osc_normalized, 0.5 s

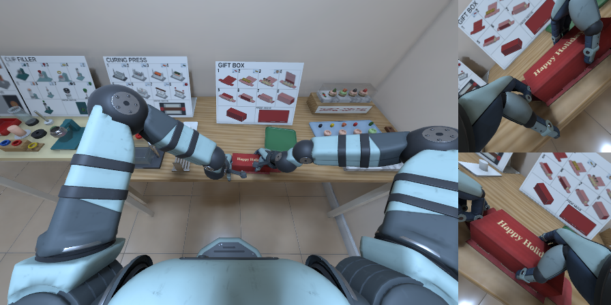R 483 -119 27, 0 31 -95, 100 -2 -1, 59, tips 12 5 104, 17 78 107, 3 75 106, -11 75 103. L 458 -3 18, 0 -16 -99, -100 5 0, 48, tips 13 11 103, 16 -35 51, 3 -65 106, -8 -31 50. Base. Head 0 54. Camera 127 0 607, 58 0 -81, 0 -100 0

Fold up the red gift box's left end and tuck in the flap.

[0.000, 0.000, 0.000, 0.000, 0.000, 0.000, -0.11, 0.000, 0.000, 0.000, 0.000, 0.000, 0.000, 0.000, 0.000, 0.000, 0.000, 0.000, 0.000, -0.001, -0.056, 0.102, 0.226, -0.005, -0.006, -0.12, 0.000, 0.000, 0.000, 0.028, -0.002, 0.035, -0.019, 0.049, 0.000, 0.000, 0.000, 0.000, 0.000, 0.000, 0.000, 0.000, 0.000]
